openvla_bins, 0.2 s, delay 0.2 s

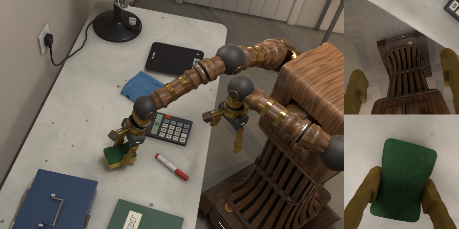R -162 123 1407, -40 68 61, -40 -73 55, 51. L 165 63 1330, -9 63 77, -56 -67 48, 100. Camera 1965, 10 -63 -77

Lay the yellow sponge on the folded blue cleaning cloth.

136 101 150 136 126 113 127 128 128 128 128 128 128 255
